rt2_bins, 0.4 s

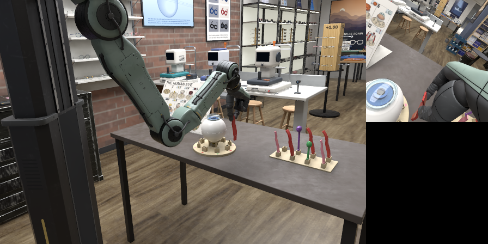R 487 436 973, -9 9 -99, 63 78 1, 7, tips 20 38 148, 21 74 150, 8 54 76, -14 51 67. Base. Camera 352 -760 1314, -8 95 -29, 100 7 -4

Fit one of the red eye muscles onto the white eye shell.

0 111 129 127 129 130 127 255 128 128 128 128 128 128 128 128 128 128 128 128 128 128 128
